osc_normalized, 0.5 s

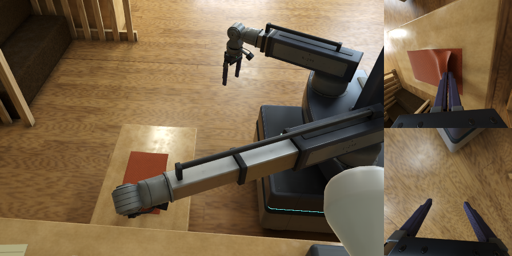R 414 -362 298, 0 0 -100, 64 77 1, 80. L 705 338 333, 7 -52 -85, 0 85 -52, 2. Camera 508 859 1186, 5 -70 -71, -100 -8 0

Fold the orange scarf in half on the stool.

[0.000, 0.000, 0.000, 0.000, 0.000, 0.000, -1.00, 0.003, 0.049, -0.012, 0.032, 0.006, 0.000, 0.45]
